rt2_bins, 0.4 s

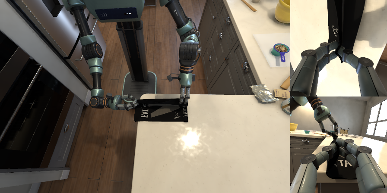R 572 115 980, 7 97 22, 98 -10 15, 0, tips 0 -9 146, 12 3 147, -12 3 148. L 559 361 991, 55 0 -84, -84 0 -55, 0, tips 0 6 147, 12 -8 147, -12 -9 148. Camera 859 242 1586, -47 -11 -88, -6 99 -9

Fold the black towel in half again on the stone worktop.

0 138 128 128 130 156 125 255 128 128 128 128 128 128 128 128 128 140 129 128 128 144 128 255 128 128 128 128 128 128 128 128 128
